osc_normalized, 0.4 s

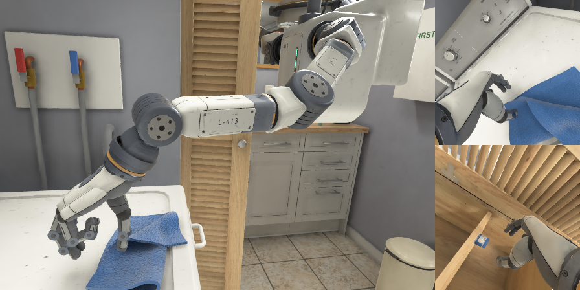R 399 -345 1170, 99 -3 -12, 3 100 -1, 59, tips 15 10 124, 24 84 126, 6 83 125, -10 40 66, -22 39 59. L 573 405 991, -6 0 -100, -100 7 6, 50, tips 15 -14 125, 23 -79 126, 6 -80 125, -10 -40 65, -22 -40 58. Camera 471 789 1256, -19 -95 -26, -98 19 4

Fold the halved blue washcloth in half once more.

[0.000, 0.000, 0.000, 0.000, 0.000, 0.000, -0.23, 0.000, 0.000, 0.000, 0.000, 0.000, 0.000, 0.000, 0.000, 0.000, 0.000, 0.000, 0.000, 0.000, 0.000, 0.000, -0.115, -0.109, 0.195, -0.037, -0.409, -0.095, -0.06, 0.000, 0.000, 0.000, 0.000, 0.000, 0.000, 0.000, 0.000, 0.000, 0.000, 0.000, 0.000, 0.000, 0.000, 0.000]
